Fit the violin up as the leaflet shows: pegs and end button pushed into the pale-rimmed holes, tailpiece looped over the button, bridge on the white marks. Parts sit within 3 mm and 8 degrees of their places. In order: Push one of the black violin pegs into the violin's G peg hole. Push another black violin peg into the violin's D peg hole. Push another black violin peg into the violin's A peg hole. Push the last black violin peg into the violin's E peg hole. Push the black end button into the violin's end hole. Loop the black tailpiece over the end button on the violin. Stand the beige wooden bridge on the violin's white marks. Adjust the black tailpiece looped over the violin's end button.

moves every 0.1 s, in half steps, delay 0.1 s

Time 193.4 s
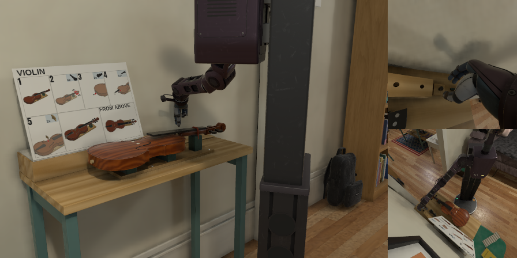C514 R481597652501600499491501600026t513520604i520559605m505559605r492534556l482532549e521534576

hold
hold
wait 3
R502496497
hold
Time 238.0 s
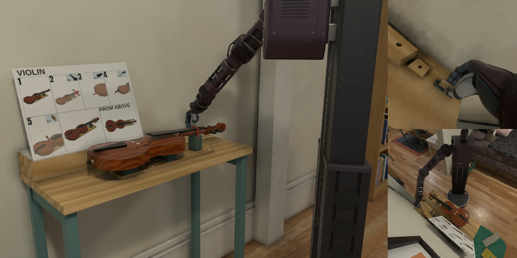C514 R496605665500600500440500580009t512529605i520551605m505551605r492534556l482533550e548515616

Rt500506500i500495500m500495500
Ri500495500m500495500
R501496496t500503499i500499500m500499500
R501490496t501509496i499497498m500498498r500500499l500500499
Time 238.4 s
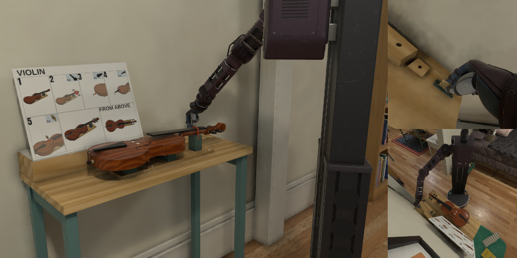C514 R496605665500600500440500580001t512532606i521546606m505546606r492534556l482533550e548514616

R500478493500498500500t502514494i498495497m499496496r500500497l500500498
R497460488500496500500t502516494i498493497m499493496
R490440473500490500500t502514495l501500498
R483420452500480500500r500500498l501500498
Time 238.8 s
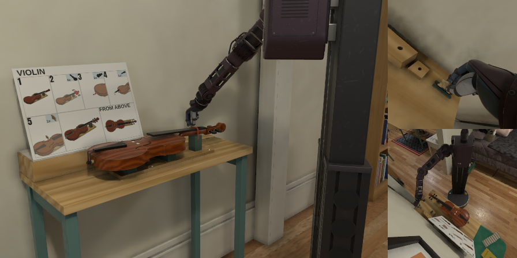C514 R496602664500600500439500579000t512534604i520547605m505547605r492534553l482533549e551511619

R473412430500470500500r500500498e542430534
R464416408500460500500r500500498l500500498
R456428392498454499500
R451440383498448499500m500494497r499500498l500500498
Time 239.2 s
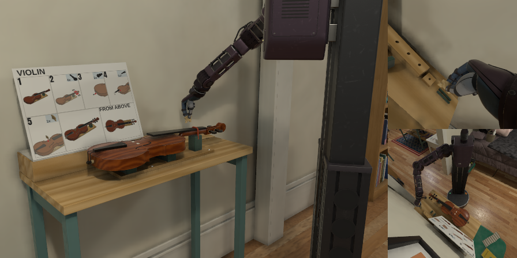C514 R491587653500600501427499568000t512534605i520547605m505546605r492534551l483533547e559500625

R447448378498446499500
R447454375497444500500
R447460375497444500500r500501498l500501499
R446468372498444499500e459488494
